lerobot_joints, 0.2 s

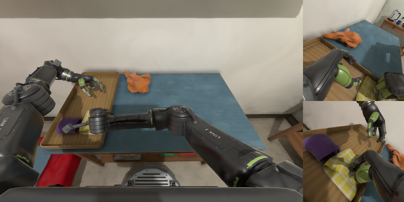R joints 59 -18 -93 76 19 -66 87, 381 298 787, 1 27 -96, 92 36 11, 3, tips 15 37 124, 23 53 126, 6 57 125, -10 41 63, -22 40 56. L joints 75 32 -84 11 140 -100 -43, 532 320 865, -57 -53 -63, -75 65 13, 50, tips 15 -15 124, 24 -79 125, 7 -79 125, -10 -40 66, -21 -39 60. Torso joints 369. Base. Head 0 51. Camera 99 3 1331, 62 0 -78, 0 -100 0
{"right_j1.pos": 59.4, "right_j2.pos": -18.1, "right_j3.pos": -93.3, "right_j4.pos": 75.7, "right_j5.pos": 19.3, "right_j6.pos": -66.4, "right_j7.pos": 86.8, "right_grip.pos": 3, "right_thumb_x.pos": 14.6, "right_thumb_y.pos": 37.4, "right_thumb_z.pos": 124.4, "right_index_x.pos": 23.5, "right_index_y.pos": 53.2, "right_index_z.pos": 126.2, "right_middle_x.pos": 6.3, "right_middle_y.pos": 56.8, "right_middle_z.pos": 125.4, "right_ring_x.pos": -10.0, "right_ring_y.pos": 40.9, "right_ring_z.pos": 62.6, "right_little_x.pos": -21.5, "right_little_y.pos": 39.8, "right_little_z.pos": 56.1, "left_j1.pos": 75.2, "left_j2.pos": 32.4, "left_j3.pos": -84.3, "left_j4.pos": 11.3, "left_j5.pos": 139.6, "left_j6.pos": -99.7, "left_j7.pos": -43.1, "left_grip.pos": 52, "left_thumb_x.pos": 15.2, "left_thumb_y.pos": -14.7, "left_thumb_z.pos": 124.4, "left_index_x.pos": 23.7, "left_index_y.pos": -79.1, "left_index_z.pos": 125.3, "left_middle_x.pos": 6.5, "left_middle_y.pos": -79.4, "left_middle_z.pos": 125.3, "left_ring_x.pos": -9.7, "left_ring_y.pos": -40.1, "left_ring_z.pos": 66.2, "left_little_x.pos": -20.8, "left_little_y.pos": -39.0, "left_little_z.pos": 59.6, "t1.pos": 368.6, "forward.pos": 0.0, "left.pos": 0.0, "turn_left.pos": 0.0, "pan.pos": 0.1, "tilt.pos": 51.5}

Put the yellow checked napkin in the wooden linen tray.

{"right_j1.pos": 58.6, "right_j2.pos": -18.1, "right_j3.pos": -93.3, "right_j4.pos": 76.5, "right_j5.pos": 17.4, "right_j6.pos": -67.8, "right_j7.pos": 89.2, "right_grip.pos": 14, "right_thumb_x.pos": 14.9, "right_thumb_y.pos": 32.1, "right_thumb_z.pos": 124.3, "right_index_x.pos": 23.9, "right_index_y.pos": 61.5, "right_index_z.pos": 125.0, "right_middle_x.pos": 6.2, "right_middle_y.pos": 61.3, "right_middle_z.pos": 125.3, "right_ring_x.pos": -10.0, "right_ring_y.pos": 40.8, "right_ring_z.pos": 64.6, "right_little_x.pos": -21.3, "right_little_y.pos": 39.9, "right_little_z.pos": 57.8, "left_j1.pos": 75.4, "left_j2.pos": 33.5, "left_j3.pos": -85.3, "left_j4.pos": 13.6, "left_j5.pos": 140.7, "left_j6.pos": -98.9, "left_j7.pos": -42.3, "left_grip.pos": 52, "left_thumb_x.pos": 15.3, "left_thumb_y.pos": -14.4, "left_thumb_z.pos": 124.4, "left_index_x.pos": 23.6, "left_index_y.pos": -79.2, "left_index_z.pos": 125.3, "left_middle_x.pos": 6.5, "left_middle_y.pos": -78.9, "left_middle_z.pos": 125.6, "left_ring_x.pos": -9.8, "left_ring_y.pos": -39.9, "left_ring_z.pos": 66.1, "left_little_x.pos": -21.3, "left_little_y.pos": -38.7, "left_little_z.pos": 59.2, "t1.pos": 366.7, "forward.pos": 0.0, "left.pos": 0.2, "turn_left.pos": 0.0, "pan.pos": 0.1, "tilt.pos": 51.4}
